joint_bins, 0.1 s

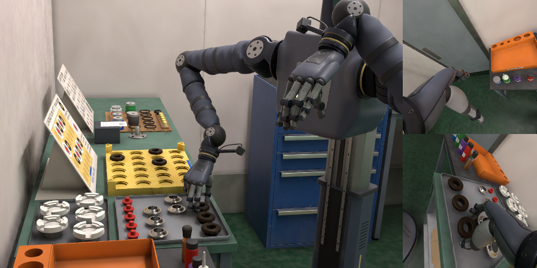R joints 31 80 -99 132 -19 -41 87, 272 -266 850, 0 0 -100, 94 35 0, 60, tips 15 9 124, 23 83 125, 6 84 126, -10 40 66, -21 39 59. L joints 71 50 -31 124 67 -115 50, 468 249 1272, 0 0 -100, -100 0 0, 96, tips 15 12 123, 21 -106 124, 4 -106 125, -13 -107 122, -28 -104 102. Torso joints 804. Base. Camera 1276 875 1524, -63 -72 -28, -76 65 3

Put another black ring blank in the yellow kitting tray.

128 128 128 128 128 129 128 109 128 129 128 128 129 128 128 129 127 128 128 128 128 128 128 128 128 128 128 128 128 128 255 128 128 128 128 128 128 128 128 128 128 128 128 128 128 128 128 128 128 128
